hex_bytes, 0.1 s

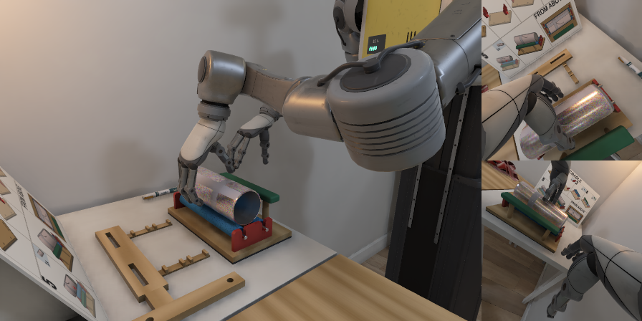R 35 270 894, -8 100 -6, -81 -10 -57, 104, tips 9 -10 133, 25 112 135, 7 113 135, -11 113 131. L -64 238 643, 31 88 36, 71 -46 53, 88, tips 10 1 134, 25 -102 136, 7 -103 136, -11 -103 131. Base. Camera 351, 0 28 96, 100 -1 0

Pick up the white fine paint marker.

80080080080080080000080080080080080080080080080080080080082E8087648137E587726A800800800800800800800800800800800800800800800
